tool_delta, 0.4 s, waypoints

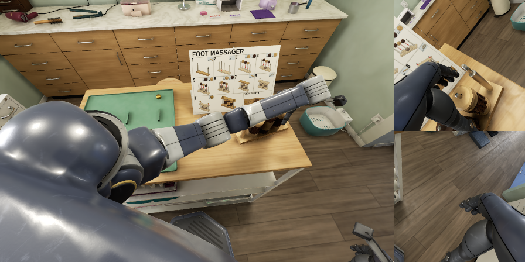R 408 558 -50, -20 98 -8, 91 21 35, 96, tips 15 -12 123, 21 106 124, 4 106 125, -13 107 122, -28 104 102. L 368 506 444, 1 100 0, -27 0 -96, 96, tips 15 11 123, 21 -105 125, 4 -103 126, -13 -101 123, -28 -91 108. Base. Head 33 56. Camera 1496, 0 83 56, 100 0 0

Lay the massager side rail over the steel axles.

R500500500 L500500490500500498500t500501500i500498500m500496500r501494499l500487494 B500500500 E500500
